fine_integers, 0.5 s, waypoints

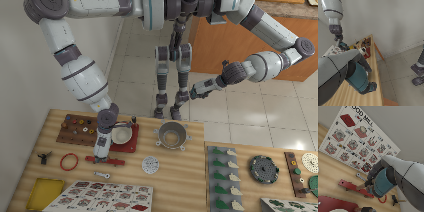R 633 -515 169, -9 -16 -98, 90 -44 -1, 16, tips 21 38 153, 33 75 154, 9 75 155. L 414 23 225, -2 -2 -100, 2 100 -2, 23, tips 21 -28 153, 22 -88 154, 9 -54 93. Base. Camera 936 -322 1113, -49 11 -87, 17 98 3
63276,-51468,16898,25804,16189,-2390,1648,2053,3801,15285,3330,7485,15384,850,7494,15456,41431,2342,22516,-321,-31166,279,2311,2146,-2786,15302,2215,-8846,15424,860,-5428,9291,0,0,0

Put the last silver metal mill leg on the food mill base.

58553,-39166,16739,21438,21337,-1899,190,2033,4982,14987,3237,6919,15212,806,6785,15125,41410,2339,22548,-319,-31176,280,2325,2126,-2759,15305,2182,-8853,15418,853,-5422,9262,1,-3,-1
